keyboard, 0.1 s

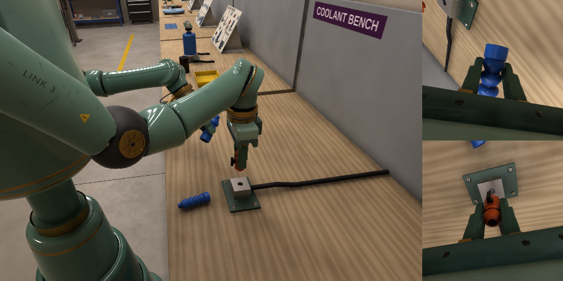R 60 410 540, 0 100 0, -16 0 99, 24. L -21 429 716, 53 78 -34, -38 58 72, 31. Base. Camera 1388, -2 54 84, 100 3 0

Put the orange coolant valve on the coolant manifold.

R> x9 L> x31
